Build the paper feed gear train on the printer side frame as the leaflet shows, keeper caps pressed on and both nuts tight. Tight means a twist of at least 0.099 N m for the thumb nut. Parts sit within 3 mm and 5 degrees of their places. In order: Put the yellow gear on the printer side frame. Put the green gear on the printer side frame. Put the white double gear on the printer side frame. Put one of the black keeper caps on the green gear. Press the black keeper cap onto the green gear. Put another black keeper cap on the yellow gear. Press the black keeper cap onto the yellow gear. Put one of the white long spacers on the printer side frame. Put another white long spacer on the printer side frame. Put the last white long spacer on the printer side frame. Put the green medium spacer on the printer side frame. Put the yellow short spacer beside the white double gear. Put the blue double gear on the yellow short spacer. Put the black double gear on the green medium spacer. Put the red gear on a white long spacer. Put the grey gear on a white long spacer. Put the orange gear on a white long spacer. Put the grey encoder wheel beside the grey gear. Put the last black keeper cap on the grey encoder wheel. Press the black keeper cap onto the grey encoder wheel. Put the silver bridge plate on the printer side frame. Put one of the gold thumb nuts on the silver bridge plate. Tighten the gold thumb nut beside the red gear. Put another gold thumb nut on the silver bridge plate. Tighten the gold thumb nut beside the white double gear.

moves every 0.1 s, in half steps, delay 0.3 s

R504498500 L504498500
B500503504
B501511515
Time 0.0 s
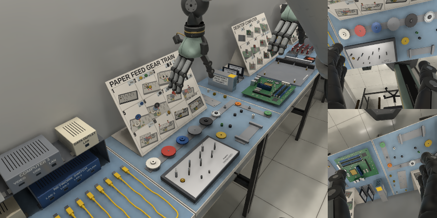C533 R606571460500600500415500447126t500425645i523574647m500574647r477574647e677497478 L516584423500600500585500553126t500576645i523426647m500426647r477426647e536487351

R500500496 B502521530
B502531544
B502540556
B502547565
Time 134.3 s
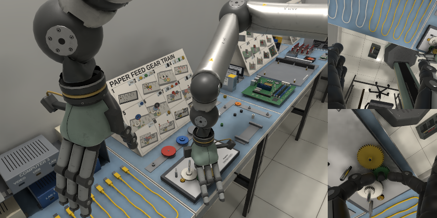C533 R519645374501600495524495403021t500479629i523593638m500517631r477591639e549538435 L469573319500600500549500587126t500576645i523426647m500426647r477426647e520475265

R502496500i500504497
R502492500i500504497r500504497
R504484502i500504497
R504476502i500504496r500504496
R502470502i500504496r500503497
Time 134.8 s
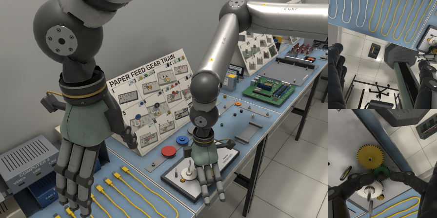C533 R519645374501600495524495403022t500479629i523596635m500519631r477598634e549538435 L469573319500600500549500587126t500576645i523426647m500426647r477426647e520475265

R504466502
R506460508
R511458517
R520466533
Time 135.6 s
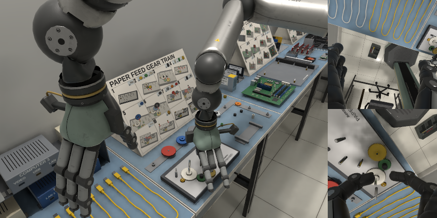C533 R522632380501600495524495403022t500479629i523602629m500519631r477602629e555530443 L468573319500600500549500587126t500576645i523426647m500426647r477426647e520475265

R540498572502512498500
R543498578502514500500
R543498583500514500500
R545500585500516500500e576496559
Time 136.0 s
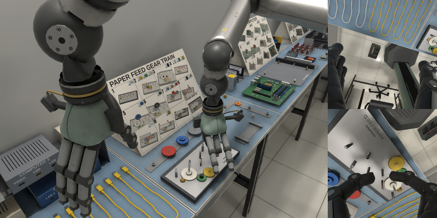C533 R528631392501600495520495402022t500479629i523602629m500519631r477602629e562528452 L468572319500600500549500587126t500576645i523426647m500426647r477426647e520475265

R545500579500516500500e575496553
R547496579500518500500e581498551
R545496581500518500500e583500547
R545498583502518500500
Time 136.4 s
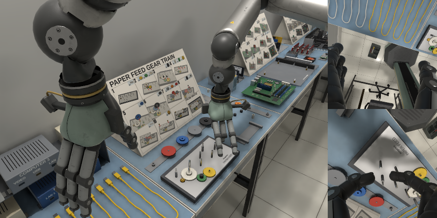C533 R537631409501600495510495401022t500479629i523602629m500519631r477602629e577528465 L469573319500600500549500587126t500576645i523426647m500426647r477426647e520475265

R543498583502518500500
R545500579500516500500
R543502578500516500500
R541502574502514500500
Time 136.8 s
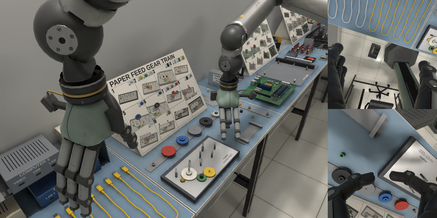C533 R548630429500600496495496400022t500479629i523602629m500519631r477602629e600528477 L469572319500600500549500587126t500576645i523426647m500426647r477426647e520475265

R540500572502512500500e571504510
R536504566500510500500e562504506
R534510562500508500500
R532522556502506500500
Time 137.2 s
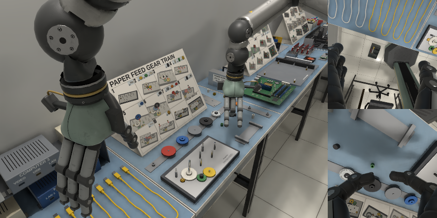C533 R557631445499600496484496401022t500479629i523602629m500519631r477602629e618530481 L469572319500600500549500587126t500576645i523426647m500426647r477426647e520475265

R527532548
R518538537
R514540527
R511538521e506526502
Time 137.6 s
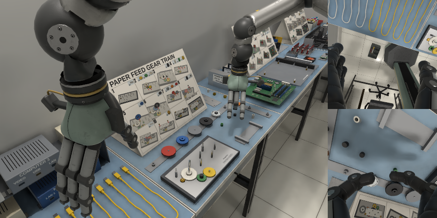C533 R564634458499600496478496402022t500479629i523602629m500519631r477602629e629534482 L469572319500600500549500587126t500576645i523426647m500426647r477426647e520475265

R511532517
R509526511
R507520510
R504512508500500500500
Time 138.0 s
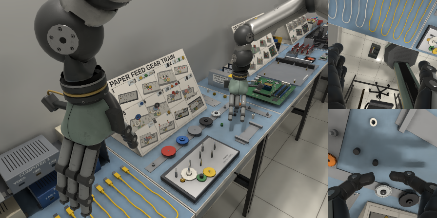C533 R567643465499600496478496402022t500479629i523602629m500519631r477602629e631538482 L469572319500600500549500587126t500576645i523426647m500426647r477426647e520475265

R502508504
hold
hold
hold
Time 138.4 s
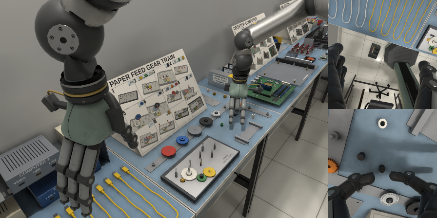C533 R568647467499600496478496402022t500479629i523602629m500519631r477602629e632539482 L469572319500600500549500587126t500576645i523426647m500426647r477426647e520475265

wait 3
R500498498
hold
hold
R502498498
hold
R502500498
R502502498
R502504498
R502506498
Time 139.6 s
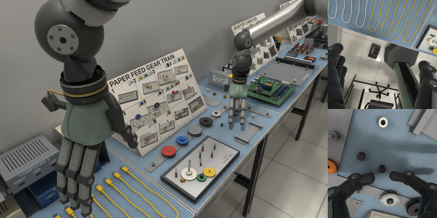C533 R568647467499600496478496402022t500479629i523602629m500519631r477602629e631540483 L469572319500600500549500587126t500576645i523426647m500426647r477426647e520475265

R504508496
R504510496
R504510496
R502508498
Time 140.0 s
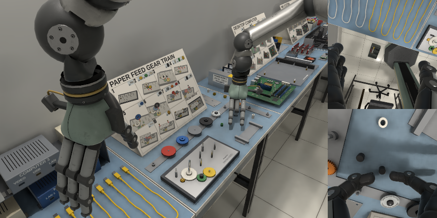C533 R568649467499600496478496402022t500479629i523602629m500519631r477602629e631540483 L469572319500600500549500587126t500576645i523426647m500426647r477426647e520475265

R500504498
R500502500
hold
R502500500
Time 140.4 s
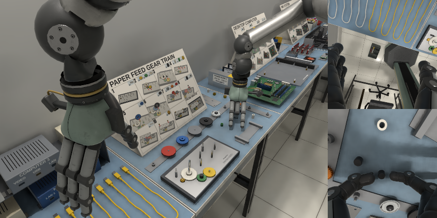C533 R568651466499600496478496402022t500479629i523602629m500519631r477602629e631541483 L469572319500600500549500587126t500576645i523426647m500426647r477426647e520475265

R502500498
R502500498
R502502498
hold
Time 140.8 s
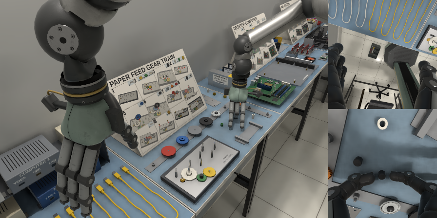C533 R568652466499600496478496402022t500479629i523602629m500519631r477602629e630541483 L469572319500600500549500587126t500576645i523426647m500426647r477426647e520475265

hold
R500500498
hold
hold
